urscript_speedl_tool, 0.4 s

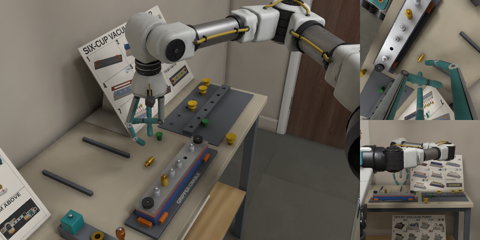R -90 574 711, -5 100 1, -92 -5 40, 53, tips 0 53 154, 20 11 200, -19 11 200. Base. Camera 659, -1 59 81, 100 2 0

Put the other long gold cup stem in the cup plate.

speedl(in_tool([-0.019, -0.003, 0.037, -0.59, 0.24, -1.17]), a=5)
rq_move(178)
set_thumb([0.000, 0.000, 0.000])
set_index([0.000, 0.000, 0.000])
set_middle([0.000, 0.000, 0.000])
set_base([0.000, 0.000, 0.000])
